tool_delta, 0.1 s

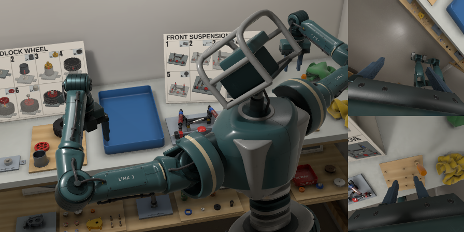R 440 1008 1730, -1 100 0, 100 1 7, 40. L -283 905 1138, 0 100 0, 79 0 62, 110. Base. Camera 1213, -2 58 81, 100 3 0

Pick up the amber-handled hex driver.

R503539505499500502500 L500500500500500500500 B500500500
